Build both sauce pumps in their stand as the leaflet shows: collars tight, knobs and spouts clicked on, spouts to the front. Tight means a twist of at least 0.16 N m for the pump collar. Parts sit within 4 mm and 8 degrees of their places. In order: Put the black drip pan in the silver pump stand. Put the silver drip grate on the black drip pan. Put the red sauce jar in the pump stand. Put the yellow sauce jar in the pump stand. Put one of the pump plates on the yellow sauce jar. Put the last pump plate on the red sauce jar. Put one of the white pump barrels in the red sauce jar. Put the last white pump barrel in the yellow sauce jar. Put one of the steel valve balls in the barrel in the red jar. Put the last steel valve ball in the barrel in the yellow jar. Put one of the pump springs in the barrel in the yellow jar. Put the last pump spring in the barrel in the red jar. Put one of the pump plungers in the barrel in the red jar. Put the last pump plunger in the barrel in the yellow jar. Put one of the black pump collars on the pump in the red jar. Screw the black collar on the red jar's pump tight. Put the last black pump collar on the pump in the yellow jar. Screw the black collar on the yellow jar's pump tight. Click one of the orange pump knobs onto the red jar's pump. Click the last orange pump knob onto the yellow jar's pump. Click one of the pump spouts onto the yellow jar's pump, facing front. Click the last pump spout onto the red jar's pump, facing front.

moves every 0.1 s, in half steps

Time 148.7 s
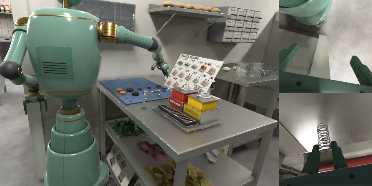C519 R564596657548584525453500588024e519524578 L327645545498600501414499450110e338557480

R498432496
R493406492e522454470
R487392485500496500500
R480392477500492500500
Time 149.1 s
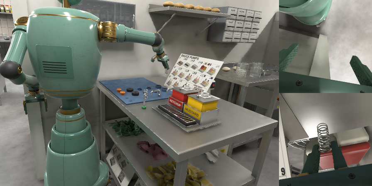C519 R562577655548584527451500587024e524516571 L327645545498600501414499450110e338557480

R476402472500480500500
R472412470500468502500
R466418464498462502500
R463424460498464500500
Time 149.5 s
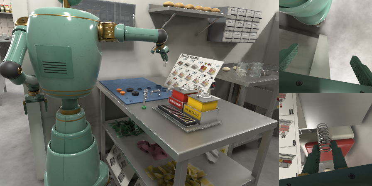C519 R556559648540584536433500574024e529509557 L327645545498600501414499450110e338557481

R472442468500474500500
R483462479500484502500
R491482491498492502500
R498494496498496500500
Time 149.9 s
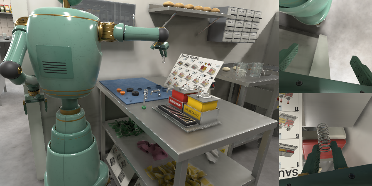C519 R552552644536584540426500567024e531507549 L327645545498600501414499450110e338557480

hold
hold
hold
B499500495
B497501484
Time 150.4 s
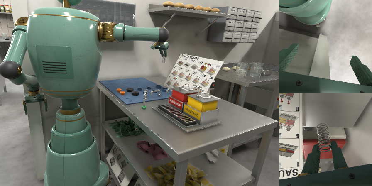C519 R553552643536584540426500567024e531507548 L327645545498600501413499450110e338557481

B495501472
R500498498502500500500 B494502461
R500498498 B492503451
B490503441
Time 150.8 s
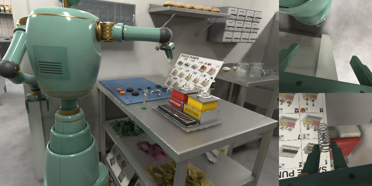C519 R564552623540584536433500575024e532507531 L329645550498600501409498460110e333557484

B489503433
B488504426
B488504422
B487504420
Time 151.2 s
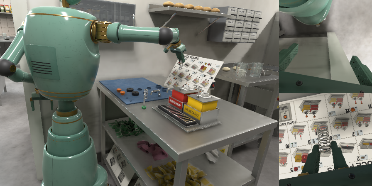C519 R578552580547584527450500587024e528507497 L333645558498600502402498480110e324557493

B487505419
B487505419
B487504422
B488504427
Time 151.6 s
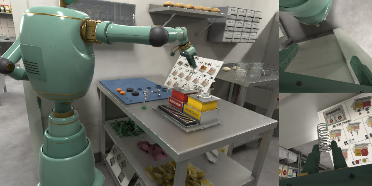C519 R583552530552584515472500596024e515507461 L340645565499600502400499503110e316557504

B489504433
B490503441
B492502451
B494502461
